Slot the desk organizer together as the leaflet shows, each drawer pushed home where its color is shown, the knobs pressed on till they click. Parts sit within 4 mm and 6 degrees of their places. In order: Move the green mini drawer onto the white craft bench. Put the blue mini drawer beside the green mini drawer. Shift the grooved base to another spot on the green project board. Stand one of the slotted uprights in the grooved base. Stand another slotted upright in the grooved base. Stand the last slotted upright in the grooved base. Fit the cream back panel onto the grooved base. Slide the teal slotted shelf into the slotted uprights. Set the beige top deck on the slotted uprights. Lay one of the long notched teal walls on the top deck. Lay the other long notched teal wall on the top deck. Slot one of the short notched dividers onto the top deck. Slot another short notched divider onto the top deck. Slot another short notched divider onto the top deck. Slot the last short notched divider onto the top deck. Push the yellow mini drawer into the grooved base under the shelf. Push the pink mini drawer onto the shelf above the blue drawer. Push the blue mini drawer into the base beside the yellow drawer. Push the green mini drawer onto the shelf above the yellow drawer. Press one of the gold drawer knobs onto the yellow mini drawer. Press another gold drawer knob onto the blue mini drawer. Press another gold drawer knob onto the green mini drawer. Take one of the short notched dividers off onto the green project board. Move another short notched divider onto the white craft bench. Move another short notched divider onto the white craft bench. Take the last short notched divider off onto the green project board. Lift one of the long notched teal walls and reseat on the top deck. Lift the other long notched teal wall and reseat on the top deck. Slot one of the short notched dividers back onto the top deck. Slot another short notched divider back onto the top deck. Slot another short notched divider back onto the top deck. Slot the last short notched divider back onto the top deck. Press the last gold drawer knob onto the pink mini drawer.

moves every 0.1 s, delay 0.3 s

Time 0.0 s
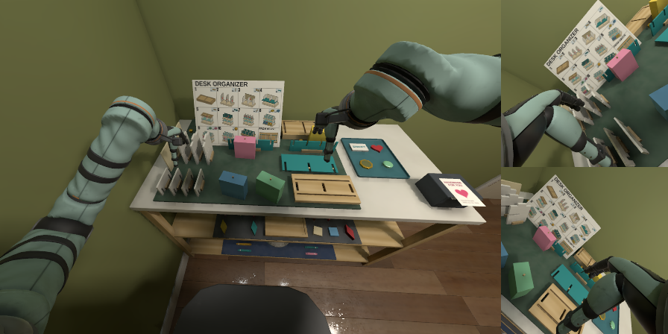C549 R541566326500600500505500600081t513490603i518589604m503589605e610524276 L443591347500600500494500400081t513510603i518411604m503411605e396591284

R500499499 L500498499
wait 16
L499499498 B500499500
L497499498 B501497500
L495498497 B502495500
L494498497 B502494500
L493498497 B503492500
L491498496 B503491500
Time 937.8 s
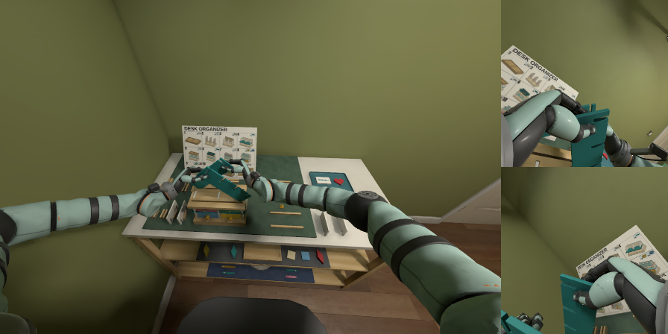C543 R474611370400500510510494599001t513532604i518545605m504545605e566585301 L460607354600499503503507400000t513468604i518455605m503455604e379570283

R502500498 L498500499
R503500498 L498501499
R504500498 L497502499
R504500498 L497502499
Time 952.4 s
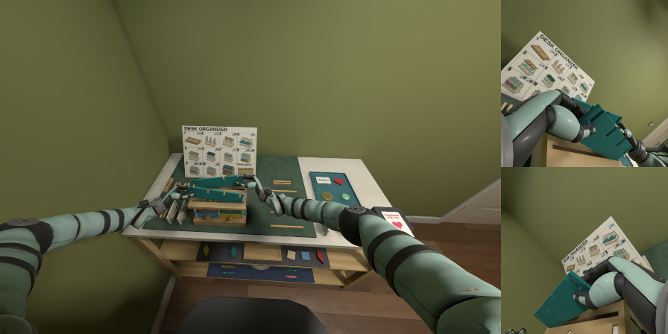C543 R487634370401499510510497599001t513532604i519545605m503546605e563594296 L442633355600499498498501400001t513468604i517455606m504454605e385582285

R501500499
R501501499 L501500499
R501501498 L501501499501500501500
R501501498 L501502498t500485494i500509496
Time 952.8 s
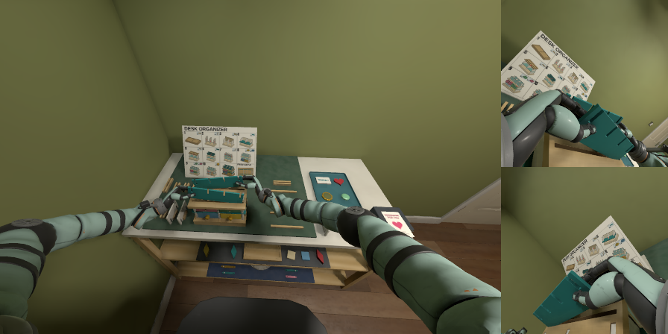C543 R486635370401499510510497599001t513532604i519545605m503546605e563594296 L442634355600499498498501400001t513468604i517455606m504454605e386584285

R501501499 L501501499
R501500499 L501501499
R501500498499500500500 L501501499
R501500498 L501501499
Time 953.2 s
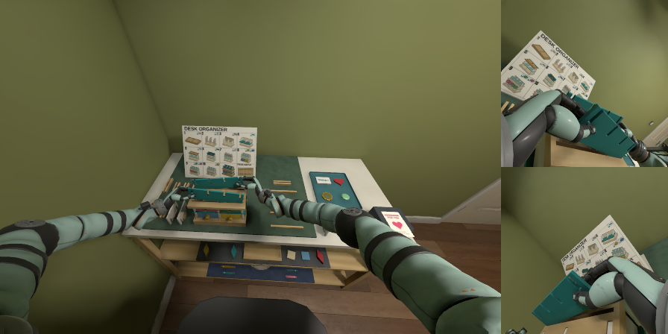C543 R486636370401499510510497599001t513532604i519545605m503546605e561595296 L442635355600500498498502400000t513468604i517455605m504454605e386584285

R501500499 L501501499
R501500499 L501501499501501500500
R501500499 L501501499
R501500498 L501500499
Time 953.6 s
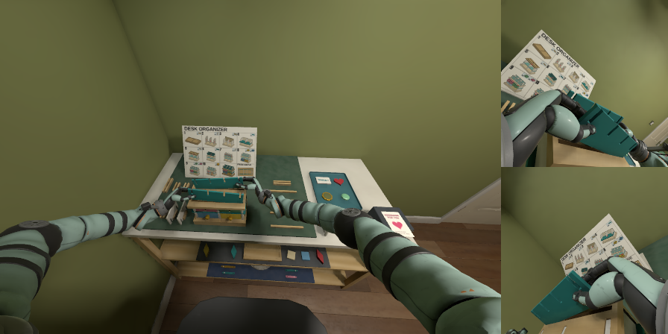C543 R486637370401499510510498599001t513532604i519545605m503546605e561595295 L442637355600500498498502400000t512468604i517455605m504454605e387585285

R501500498 L501500499
R501500499 L501501499
R501500499 L501501499
R501500498 L501500499
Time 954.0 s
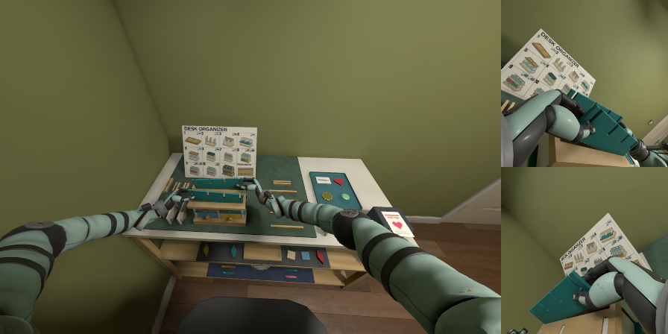C543 R487638370401500510510498599001t513532604i519545605m503546605e560596295 L442638355600499497497503400000t512468604i517455605m504454605e388587286

L501500499
R501499498 L502500499501500500500
hold
hold
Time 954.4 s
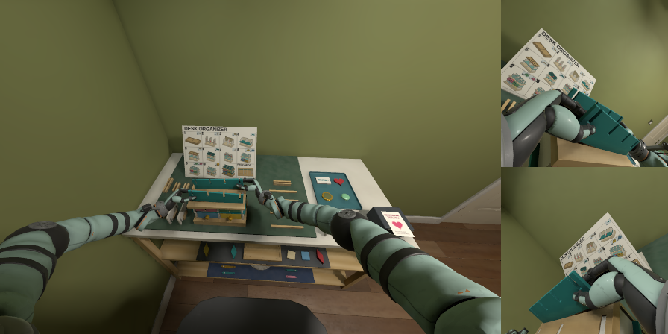C543 R487639370401499510510498599001t513532604i519545605m503546605e559596295 L442639356600499497497503400000t512468604i517455605m504454605e389588286

hold
R500499499
hold
R500499498
L501499499
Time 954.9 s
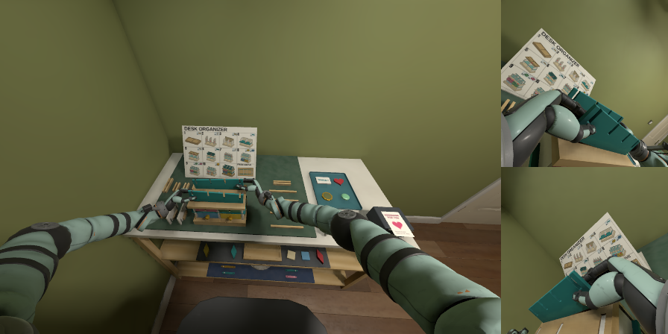C543 R487639370401499510510498599001t513532604i519545605m503546605e559596295 L442639356600499497497504400000t512468604i517455605m504454605e390588286

R501499498
R501499499
L501499499
R500499498
L501500499
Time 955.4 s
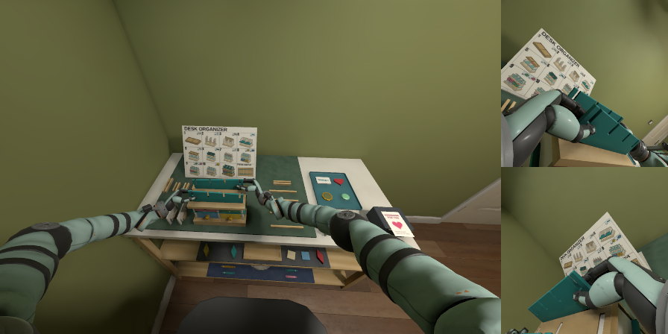C543 R487639370401499510510498599001t513532604i519545605m503546605e558597295 L442639356600499497497504400000t512468604i517455605m504454605e390589286

R501499499
R501500499 L501499498
R501500498 L501499498
R501499498 L501500499
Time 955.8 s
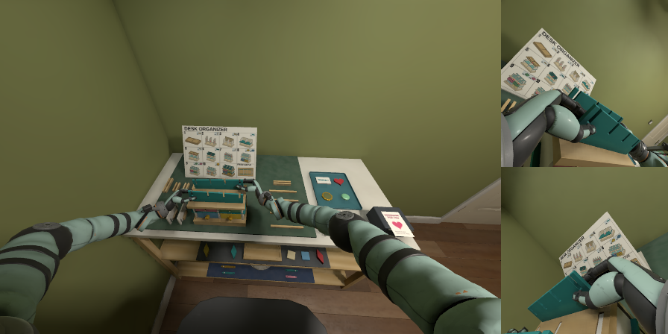C543 R487640370401499510510498599001t513532604i519545605m503546605e557597294 L441640356600499497497504400000t512468604i517455605m504454605e390589286

R501499499 L501500499
R501499499
R502499499 L501499499
R502500499 L501500499
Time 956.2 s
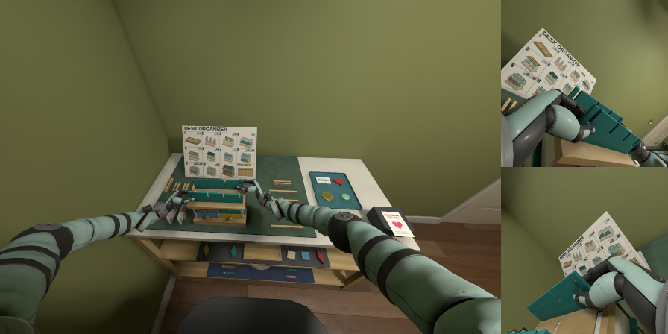C543 R487640370401499510510498599001t513532604i519545605m503546605e557597294 L441640356600499497497504400000t512468604i517455605m504454605e391589286

L501500499
R501499498 L501500499
R501500498
hold
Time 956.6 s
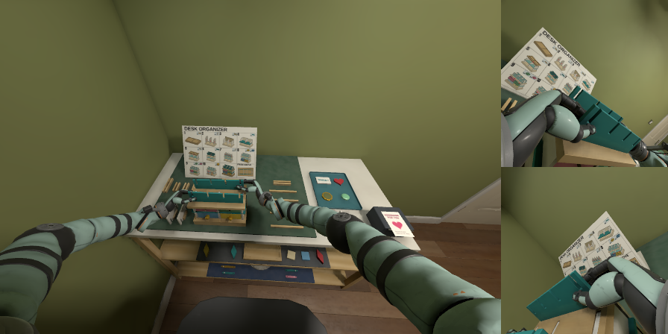C543 R487641370401500510510498599001t514532604i519545605m503546605e556598294 L441641356600499497497504400000t512468604i517455605m504454605e391590286

L501499499
R501499499
L501499499
R501499498 L501500499
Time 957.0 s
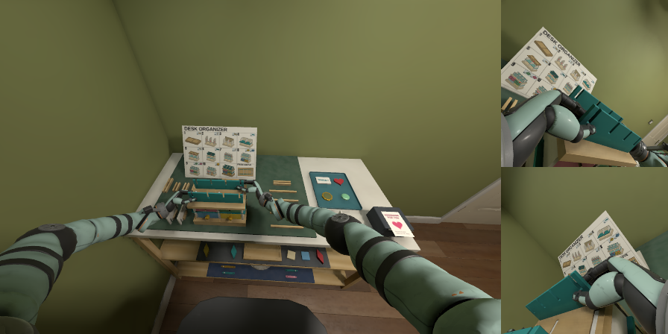C543 R487642370401500510510498599001t513532604i519545605m503546605e555598294 L441641356600499497497504400000t512468604i517455605m504454605e391590286

R501499498
R501499499
L501499498
hold
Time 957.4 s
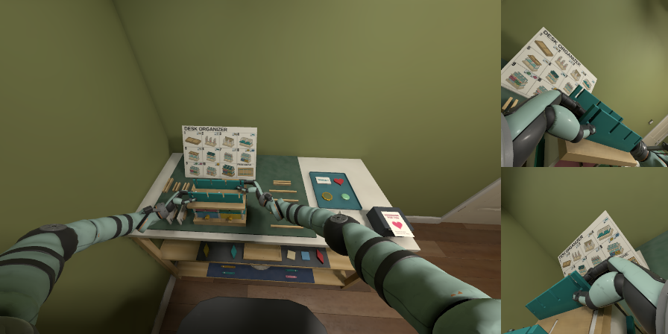C543 R487642370401500510510498599001t513532604i519545605m503546605e554598293 L441642356600499497497504400000t512468604i517455605m504454605e392591286

L501499499
hold
Rt500513495i498491496m500496498 L501498499
hold
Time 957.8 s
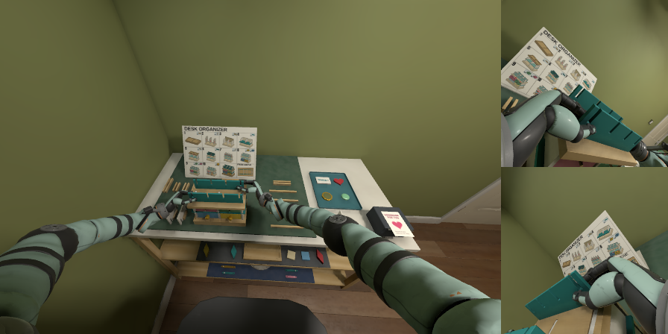C543 R487642370401499510510498599001t514532604i519545605m503546605e553599293 L441642356600499497497504400000t513468604i517455605m504454605e392591286

hold
hold
R501498498
hold
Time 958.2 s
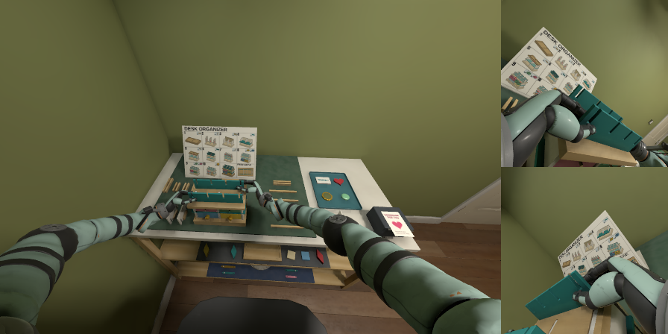C543 R487642370401499510510498599001t514532604i518545605m503546605e553598293 L441642356600499497497504400000t512468604i517455605m504454605e392591286

Rt500509497i499493498m501497499 Lt500490496i500506498m500504498
Rt500503499i500498499m500499499 Lt500497499i500502499m500501499
Rt500499500i500501500m500501500 Lt500501500i500499500m500499500
Rt500499500i500501500m500501500 Lt500501500i500499500m500499500
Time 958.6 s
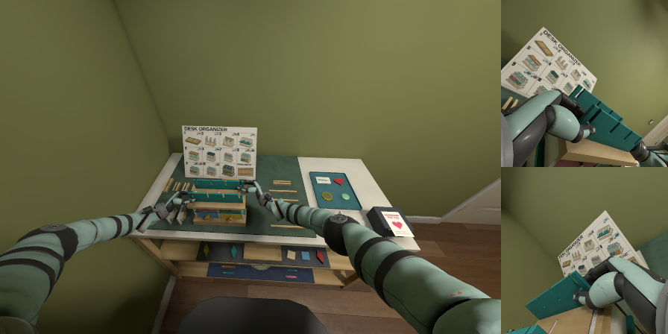C543 R487642370401500510510498599001t513532604i518545605m503546605e554598293 L441642356600499497497504400000t512468604i517455605m504454605e392591286

Rt500498500i500502500m500502500 Lt500502500i500498500m500498500
Rt500498500i500502500m500503500 Lt500502500i500498500m500497500
Rt500494500i500507500m500507500 Lt500506500i500493500m500494500
Rt500494500i500507500m500507500 Lt500506500i500492500m500493500
Ri500506500
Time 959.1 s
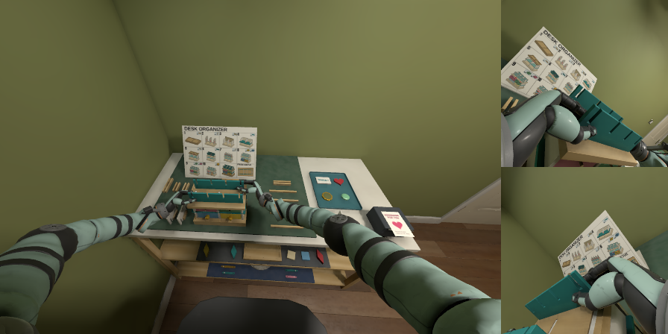C543 R487642370401500510510498599006t513530605i518548605m503548605e554598293 L441642356600499497497504400005t512470604i517452605m503452605e392591286

Li501497500
hold
hold
Rt499499500
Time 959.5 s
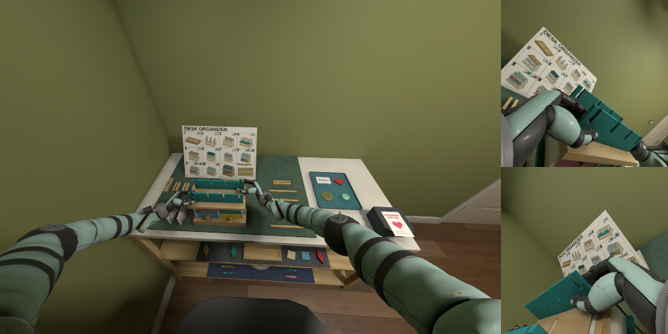C543 R487642370401500510510498599018t513524604i518555605m503555605e554598293 L441642356600499497497504400018t512476604i517445605m503445605e392591286

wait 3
R502497498 L499498499
R504497498 L497498499
R506497498 L496497499
R506497498 L496497499
R507497498 L495497499
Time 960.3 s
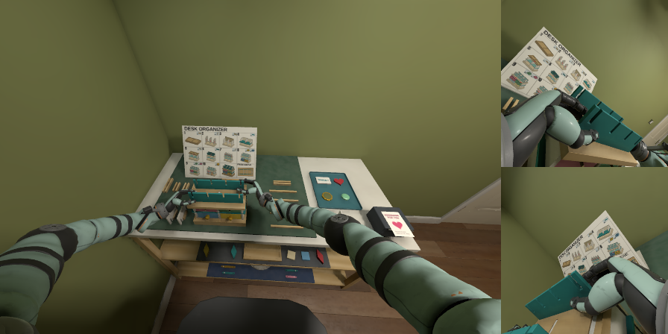C543 R487642370401500510510498599020t512523604i518555605m503555605e555598293 L441642356600499497497504400019t512476604i518444605m503445605e392591286

R507497498 L495497499
R506497498 L495497499
R506497498 L495497499
R507497498 L495497499
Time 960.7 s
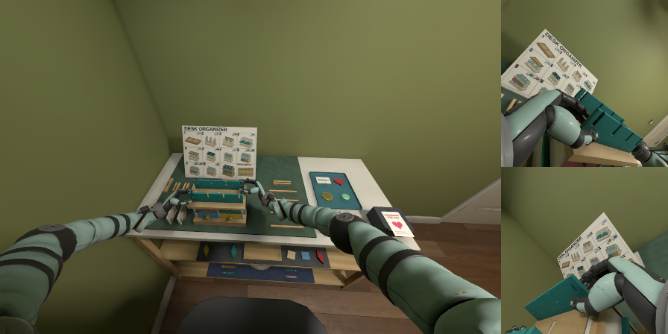C543 R490641370401500510510498599020t512523604i518555605m503555605e558598294 L438642356600499497497504400019t512476604i518444605m503445605e391591286

R507497498 L496498499
R506497498 L496497499
R507497498 L496497498
R507497497 L497497498
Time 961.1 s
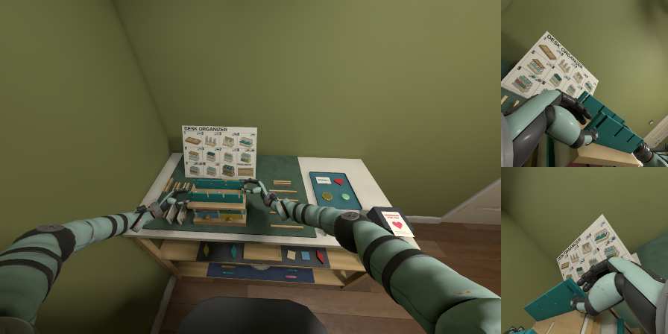C543 R492641370401500510511498599020t512523604i518555605m503555605e561597294 L436641356600499497497504400019t512476604i518444605m503445605e391590285

R506497497 L497496499
R507497498 L497496499
R507497498 L497497499
R507498498i500501500m501501500 L497497498t500501500m500499500
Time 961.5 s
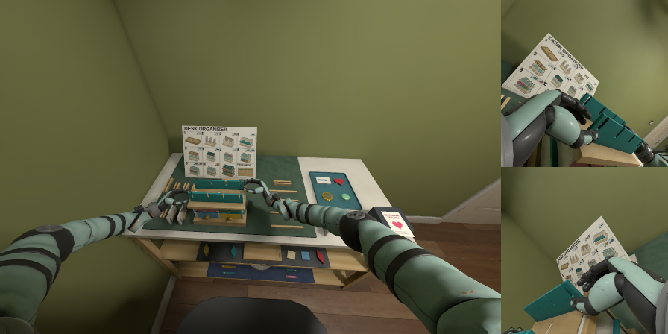C543 R495641369401500511511498599020t512523604i518555605m503555605e564597294 L434641356600499497497504400019t512476604i518444605m503445605e390590285

R506497498 L498496498
R506497497 L498496498
R506497497 L498495498
R506497497 L498495498
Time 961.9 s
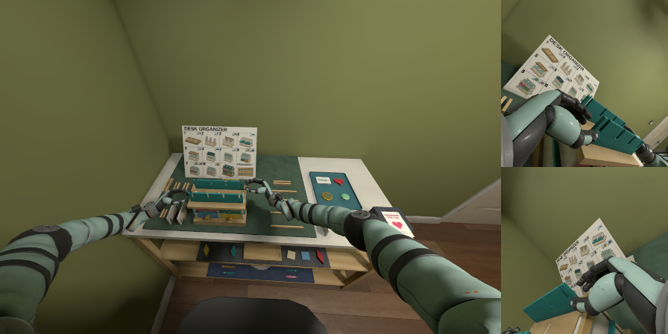C543 R497640369401500510510498599020t512523604i518556605m503555605e567596294 L432640356600499497497504400019t512476604i518444605m503445605e390590285

R506497498 L498496498
R506497498 L498496498
R506497497 L498496498t500501500i500499500
R507497497t500499500m500501500 L499495498
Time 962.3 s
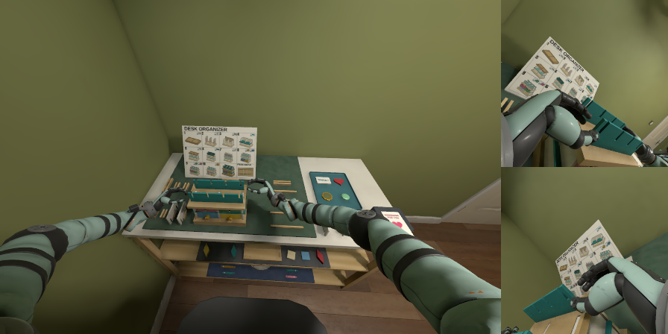C543 R499640368401500510510498599021t512523604i518556605m504556605e569595294 L430639356600499497497504400020t512477604i518444605m503444605e389589285

R507497497 L500495498
R506497497 L499495498
R506497498 L499495497
R506497497 L499495497
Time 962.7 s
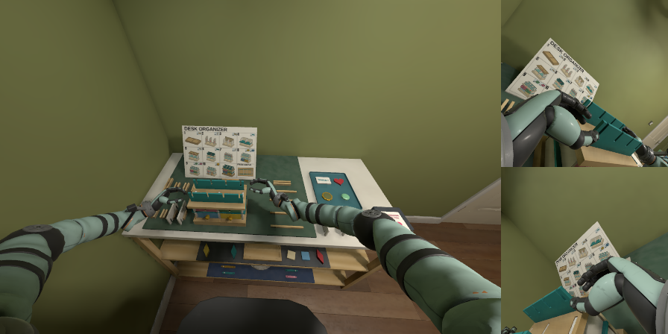C543 R502639368401500510510498599022t512522604i518556605m504557605e572595294 L429638355600499497497504400021t512478604i518444605m503444605e388588284

R506497497 L499496498
R507497498 L499496498
R507497498 L500495498
R506497497 L500495498
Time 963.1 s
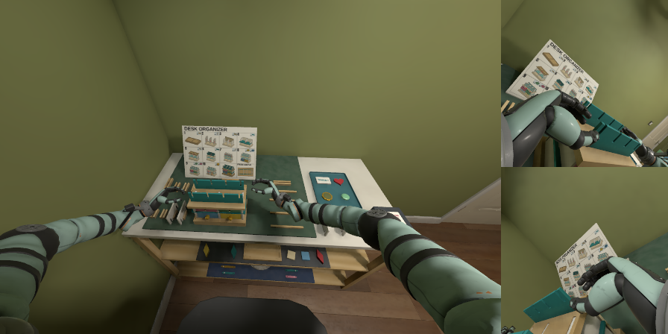C543 R504639367401500510510498599022t512522604i518556605m504557605e575594294 L428637355600499497497504400022t512478604i518443605m503444605e386586284

R506497497t500499500i500501500 L499495498t501501500i500499500m500499500
R507497497 L499496498
R506498497 L499496498
R506498497 L499495497
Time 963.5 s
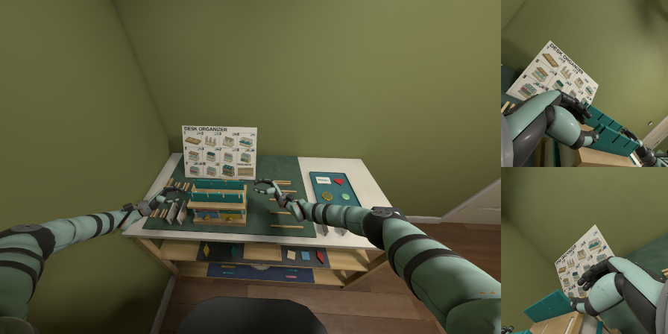C543 R506638367401500510510498599022t512522604i518556605m504557605e577594293 L428635354600499497497504400022t512478604i518443605m503444605e385585283

R506497497 L500495497
R506497497 L500495498
R506497497 L499495498
R506497497 L499496498
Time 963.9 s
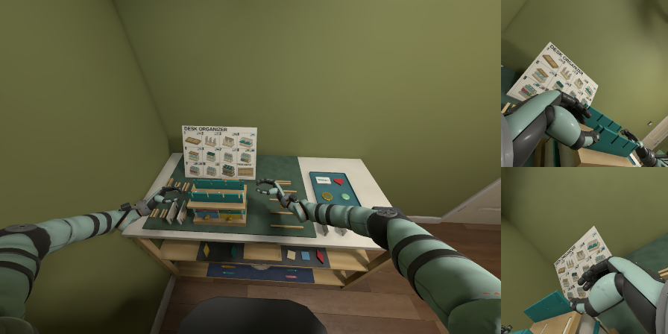C543 R509638366401500510510498599024t512521604i518557605m504557605e580593293 L427634354600499497497504400023t513479604i518443605m503443605e384584283

R506497497 L500496498
R506497497 L500495497
R506497497m500501500 L500495497m500499500
R506498497 L499495498
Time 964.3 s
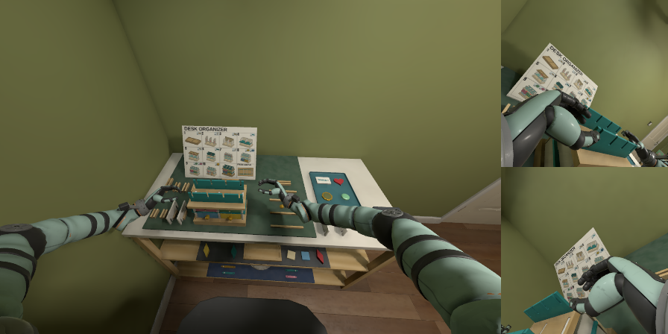C543 R511637365401500510510498599024t512521604i518557605m504557605e582592292 L426633354600499497497504400023t513479604i518443605m503443605e383583282

R506498497 L499495498
R507497497 L500495497
R507497497 L500495497
R506498497 L499495498
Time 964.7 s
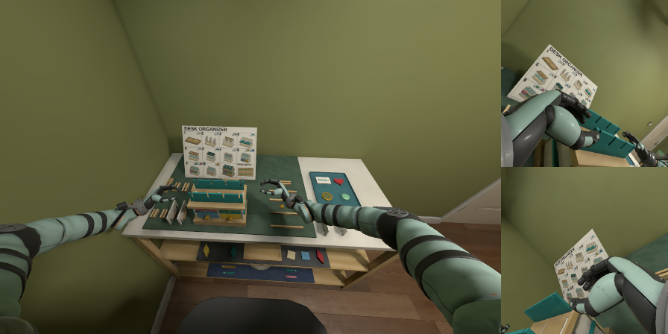C543 R513637364401500510510498599024t512521604i518557605m504558605e584592292 L425632353600500497497504400024t513479604i518443605m503442605e382582282

R506498497 L499495498
R506497497 L500495497
R506497497 L500495497
R504497498 L499496498
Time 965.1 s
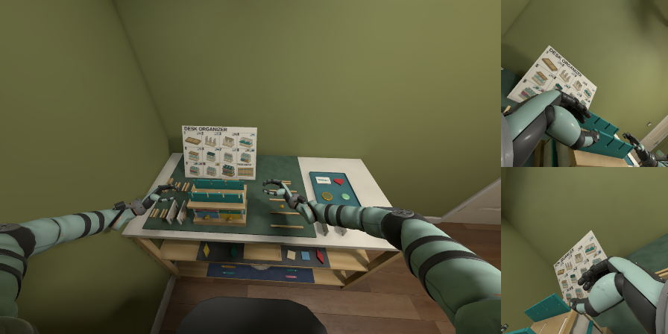C543 R516637363401500510510498599024t512521604i518557605m504558605e586591291 L425630353600499497497504400024t513479604i518443605m503442605e381581281

L500497499
hold
hold
R501498499
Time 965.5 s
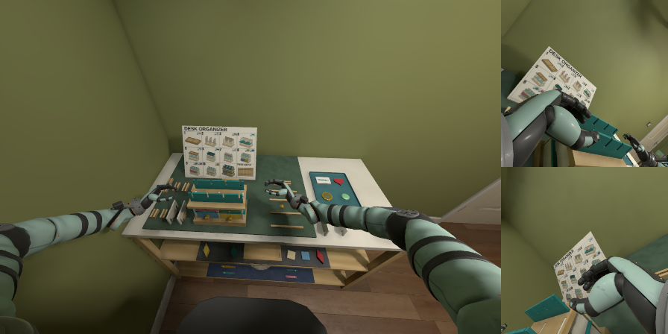C543 R518636363401500510510498599024t512521604i518557605m504558605e588590291 L424629352600499497497504400024t513479604i518443605m503442605e380579280

hold
Re503500502 L501497499e497500500
Re507502503 Le495501499
R501498499e509505502 Le493502499
Re511505502 L501496499500500500500e493501498
Re511506502 Le492502498
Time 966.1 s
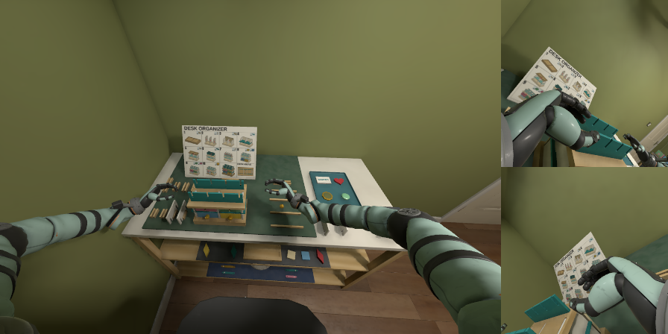C543 R518635363401500510510498599024t512521604i518557605m504558605e589589291 L424628352600500497497504400024t513479604i518443605m503442605e379578280

Re512507503 Le492504498
Re512507503 Le492504498
Re512508502 Le493505497
Re511508502 Le494505497
